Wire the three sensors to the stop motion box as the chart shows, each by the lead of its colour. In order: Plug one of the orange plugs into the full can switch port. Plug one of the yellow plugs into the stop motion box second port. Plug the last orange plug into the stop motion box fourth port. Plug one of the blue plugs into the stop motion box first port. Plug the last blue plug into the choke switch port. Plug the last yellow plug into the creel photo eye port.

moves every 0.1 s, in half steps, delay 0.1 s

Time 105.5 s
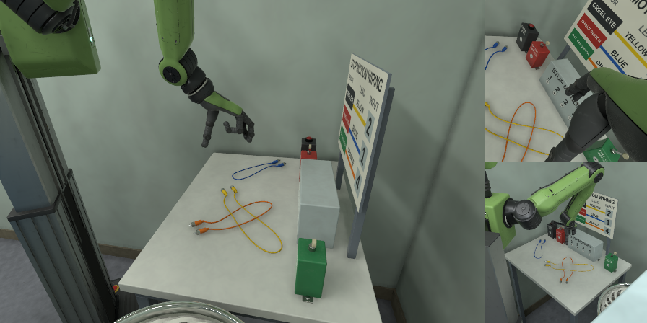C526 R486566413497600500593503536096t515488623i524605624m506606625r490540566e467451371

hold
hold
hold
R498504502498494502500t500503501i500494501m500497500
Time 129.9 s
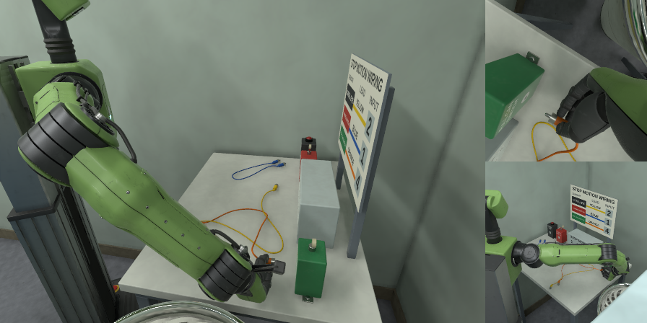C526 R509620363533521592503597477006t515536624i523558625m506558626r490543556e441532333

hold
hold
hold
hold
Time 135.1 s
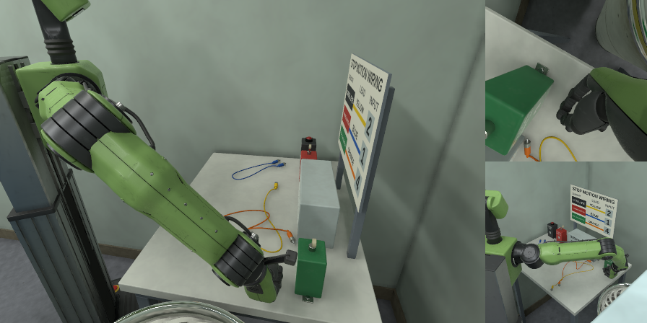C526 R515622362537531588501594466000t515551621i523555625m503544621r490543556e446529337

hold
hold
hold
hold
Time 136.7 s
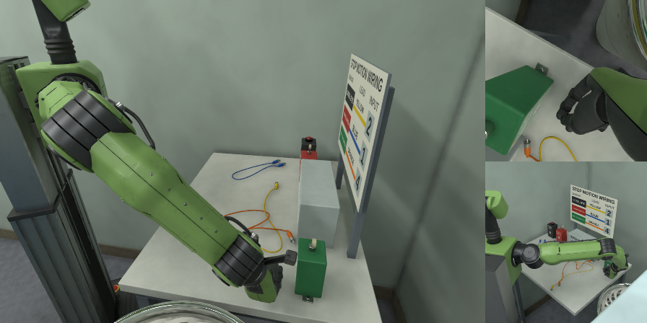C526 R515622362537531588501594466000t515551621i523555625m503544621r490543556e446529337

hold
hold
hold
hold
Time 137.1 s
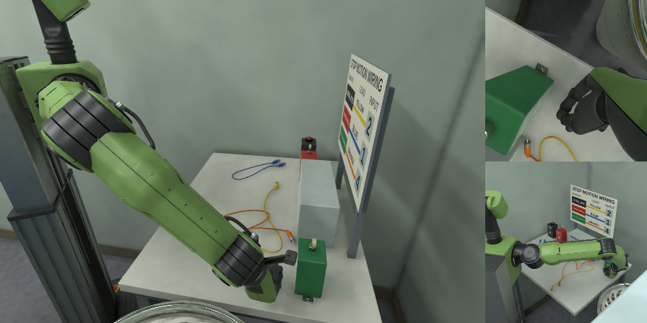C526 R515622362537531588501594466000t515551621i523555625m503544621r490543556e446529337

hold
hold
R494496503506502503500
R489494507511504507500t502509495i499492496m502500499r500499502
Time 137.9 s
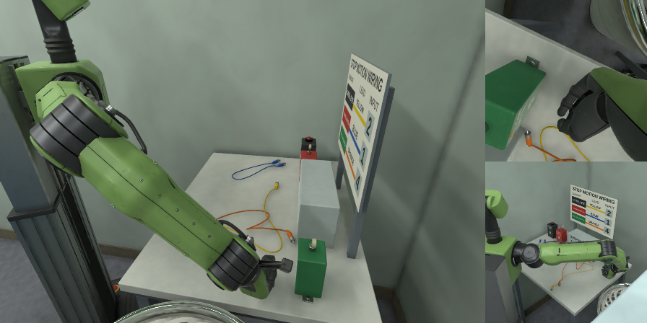C526 R511620365541522589489598481019t516531624i524566625m506565625r490541562e443531334

R482490518522514524500i500505500r500499504
R484492518520514526500
R485492515519516528500
R489490515517518529500
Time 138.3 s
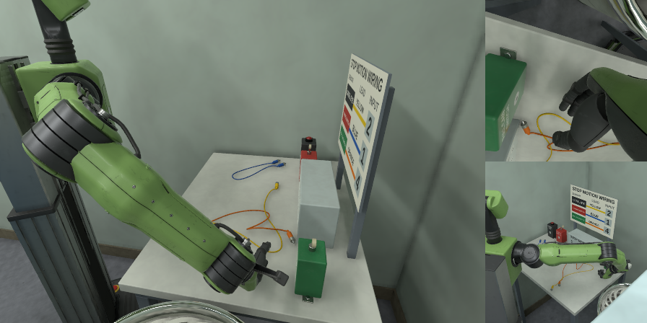C526 R508618368547517587469595498033t515523624i524571625m506571625r490540566e442532334

R491490515515518529500
R489492515513518531500
R491492515511516531500
R493492517509516531500
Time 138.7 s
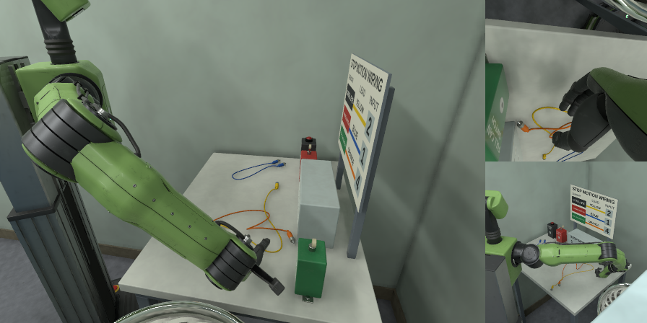C526 R507616371554520582450586512033t515523624i524571625m506571625r490540566e442531334

R493492517509518531500
R493492515509518529500
R493492513507518530500
R495492512505518532500
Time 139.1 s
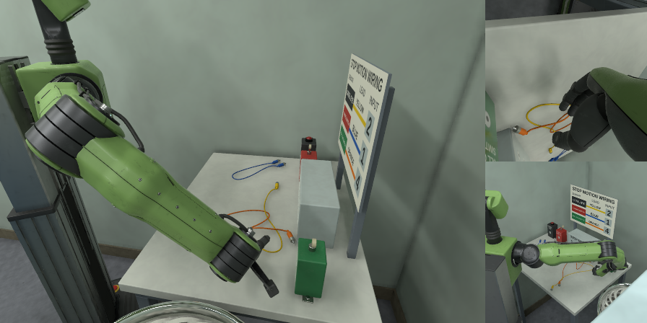C526 R506615374559528576434571525033t515523624i524571625m506571625r490540566e443530335

R497492512505518532500
R497492512503518532500
R495492514503518532500
R495492514501520532500
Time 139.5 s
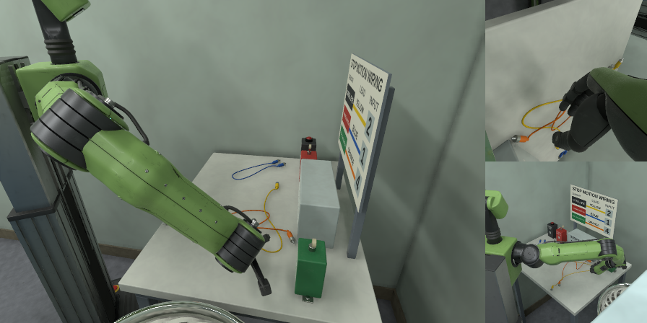C526 R506614376561540568424554536033t515523624i524571625m506571625r490540566e445528336

R497494514501520530500
R497494512499520530500
R497494510499520530500
R497494510497520530500
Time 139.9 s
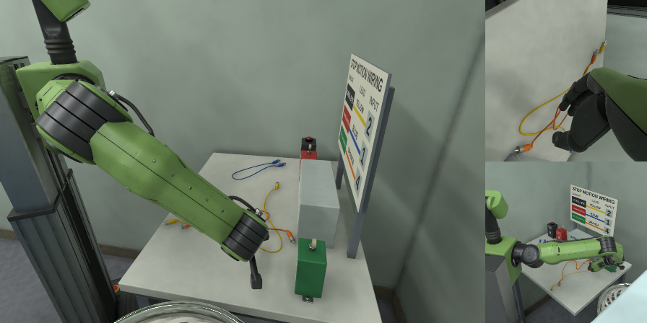C526 R505613378560554559420536548033t515523624i524571625m506571625r490540566e446526337

R497496512497520530500
R497496512497522530500
R499494512495522529500
R499492512495522529500
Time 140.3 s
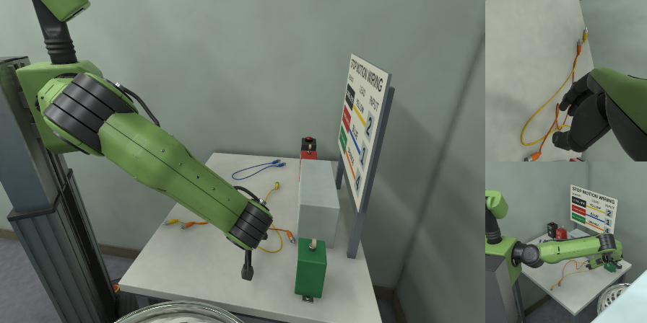C526 R505613380554569548422520560033t515523624i524571625m506571625r490540566e448523339

R499492512495522529500
R499494512493522529500
R499494514492524527500
R499496516492524527500
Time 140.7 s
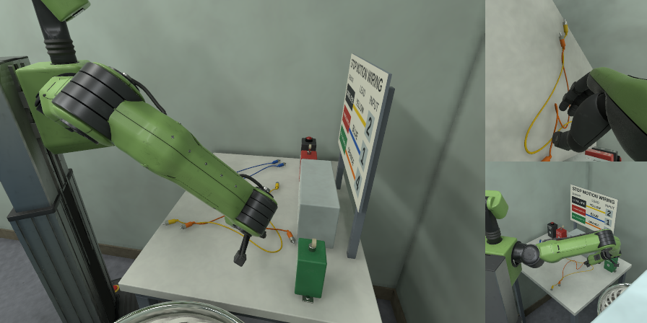C526 R505613382546581536430507571033t515523624i524571625m506571625r490540566e450521342

R499494516490524527500
R499496516490524525500
R500496518490526525500
R500496518490526523500
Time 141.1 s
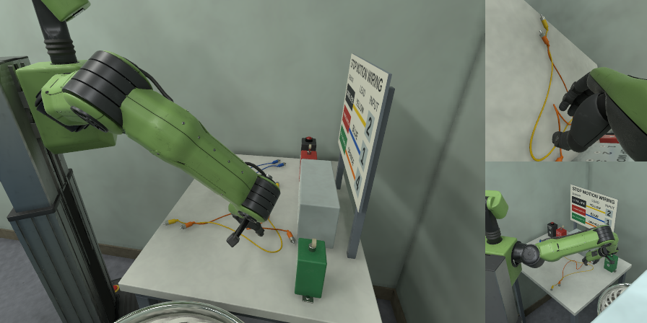C526 R504613385535591523444501583033t515523624i524571625m506571625r490540566e453517345

R502496518488526523500
R502498520488526521500
R502498520486528521500
R502500520486528519500
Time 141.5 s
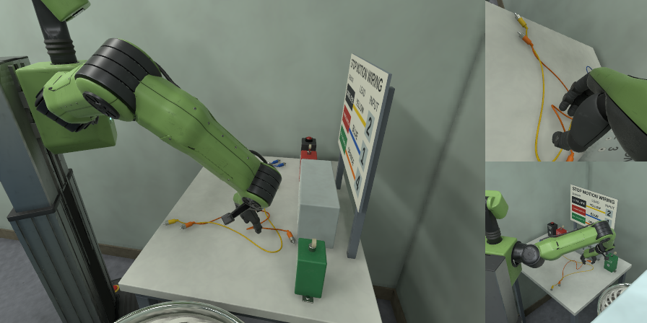C526 R504613388522597508461501592033t515523624i524571625m506571625r490540566e456514350

R502502522486528517500
R502502524485530515500
R504504526483530516500
R505506530483530514500
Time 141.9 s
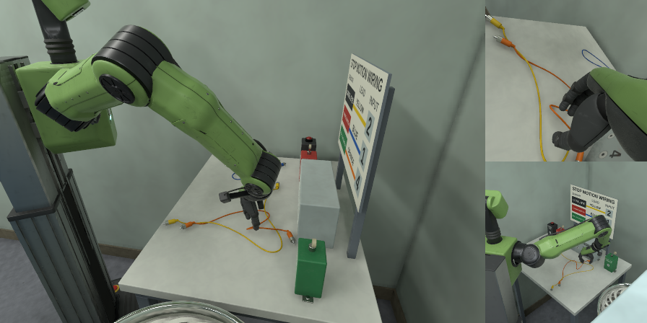C526 R504613391510599494481508598033t515523624i524571625m506571625r490540566e460509356

R507508532481528512500
R507510534481528510500
R509510531480526506500
R507512528482522504500
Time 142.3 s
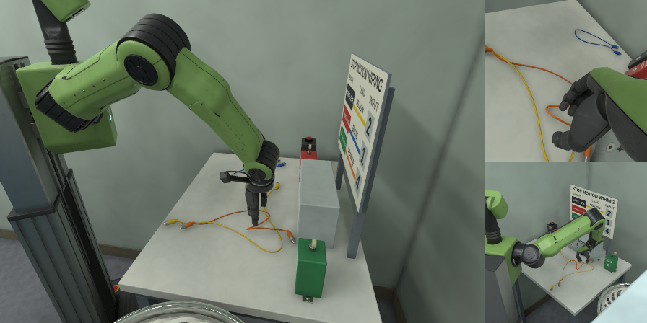C526 R505616397500598479500521598033t515523624i524571625m506571625r490540566e465506367

R508510523484516503500
R508508519488512501500
R505506512
R500502504498502498500
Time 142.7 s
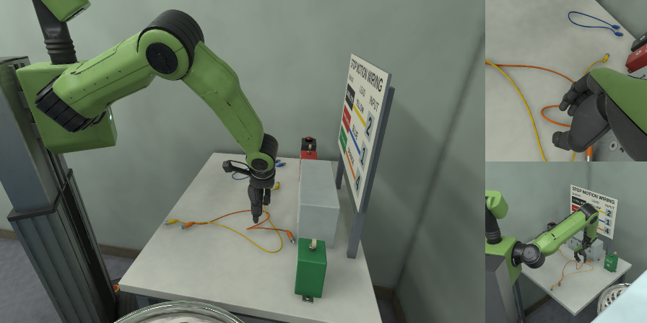C526 R506618401496595470509530595033t515523624i524571625m506571625r490540566e469504375

hold
R500498500500500500500
hold
hold
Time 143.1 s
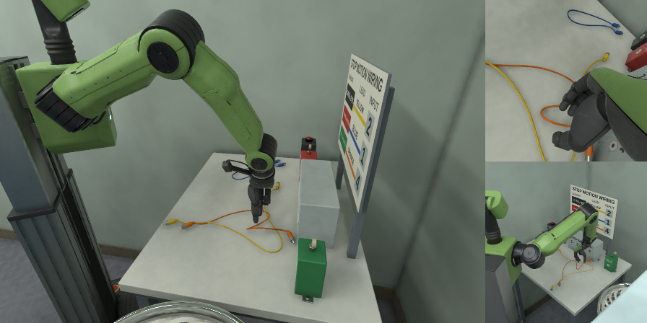C526 R506617401496595470509530595033t515523624i524571625m506571625r490540566e469504376

hold
hold
hold
hold
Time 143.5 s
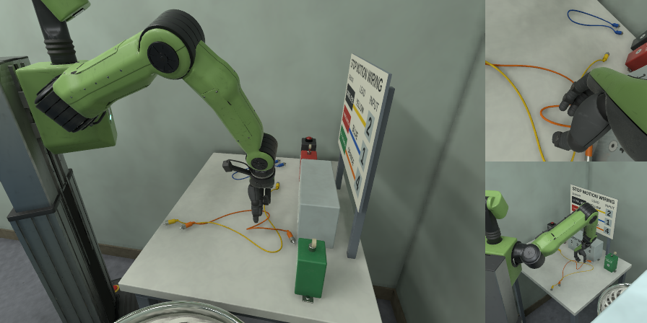C526 R506617401496595470509530595033t515523624i524571625m506571625r490540566e469504376

R500500500
hold
hold
hold
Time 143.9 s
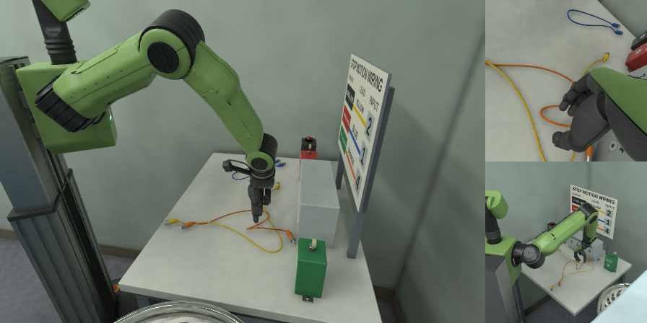C526 R506617401496595470509530595033t515523624i524571625m506571625r490540566e469504376

hold
hold
hold
hold
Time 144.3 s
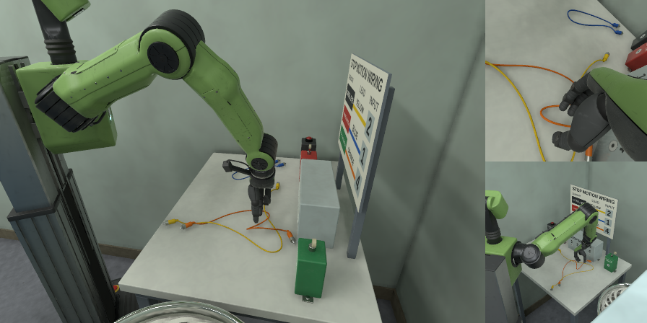C526 R506617401496595470509530595033t515523624i524571625m506571625r490540566e469504376

hold
hold
hold
hold
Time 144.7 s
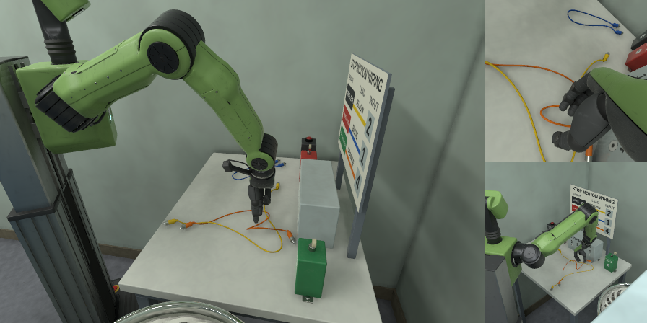C526 R506617401496595470509530595033t515523624i524571625m506571625r490540566e469504376

hold
hold
hold
hold
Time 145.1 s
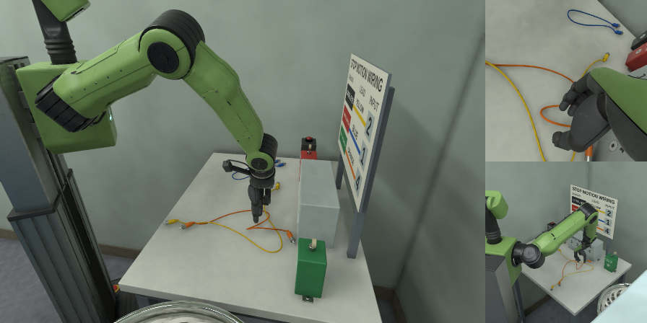C526 R506617401496595470509530595033t515523624i524571625m506571625r490540566e469504376

R504498502500498496500t500504500i500496500m500496500
R510496503497496492500i500498500m500498500
R512496505497494490500t500502500i500497500m500498500
R512496505497492490500t500503500m500498500
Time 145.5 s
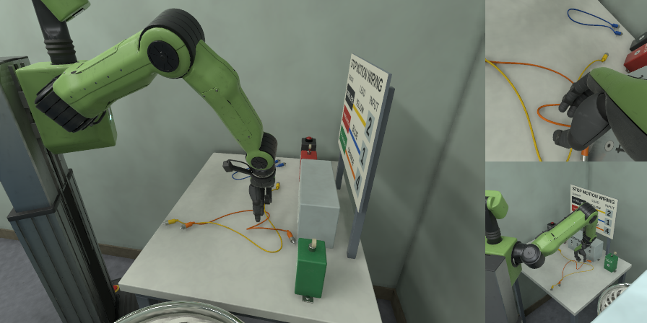C526 R508617401501595469508531595027t516526624i524568625m506569625r490540566e469504376

R512496505497494490500t500508498i499496499m500496499r500500498
R510496505497494492500t500501500i500499500m500499500r500499500
Rt500504499i500497499m500497499r500500499
R502498502500498498500t499496501i500501500m500501500r500500501
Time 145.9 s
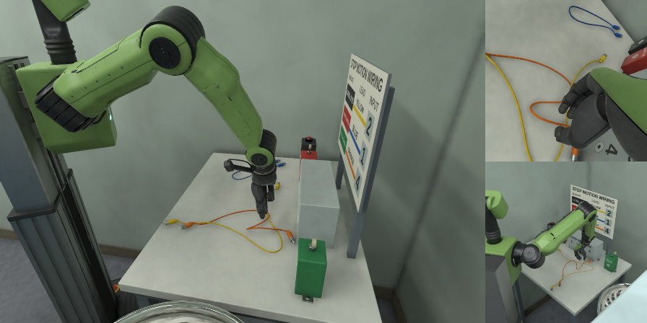C526 R511616402507594468505532595021t516530623i524565625m506566625r490540565e469503378

R500500500500500498500m500501501
Ri500502501
hold
hold
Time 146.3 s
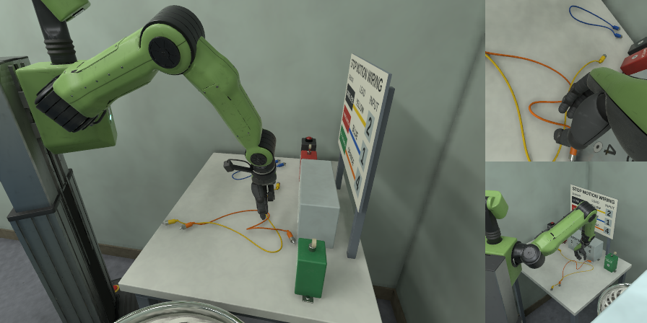C526 R511616402508594468506532595025t515527624i523567625m506567626r490540566e469503377

hold
hold
hold
R500504500
